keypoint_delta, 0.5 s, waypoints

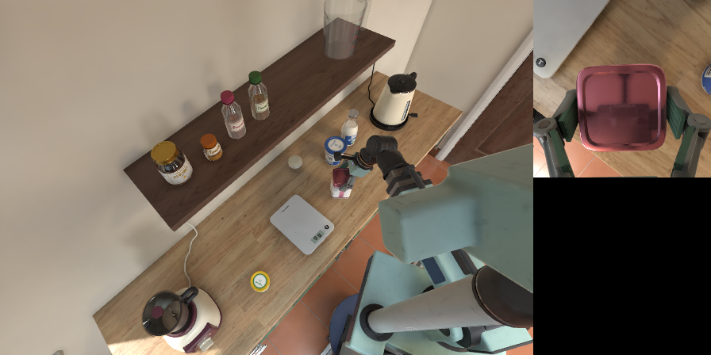R 201 917 532, -42 91 3, 7 0 100, 80. Base. Camera 1060, -9 85 52, 100 10 0

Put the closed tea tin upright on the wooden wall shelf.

R484294488482499551530499510 B500500500
